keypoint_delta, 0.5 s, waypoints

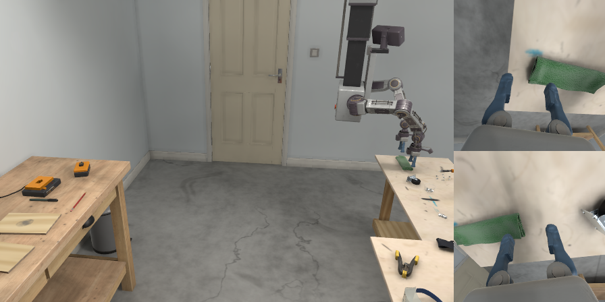R 1158 1007 2129, 2 100 9, -17 10 -98, 52. L 1188 1012 2352, -1 99 -10, -18 -10 -98, 52. Base. Camera 1080, 0 40 92, 100 1 0

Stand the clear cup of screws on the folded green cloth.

R502462361520506497473497469 L532439562477508528525495512 B500500500
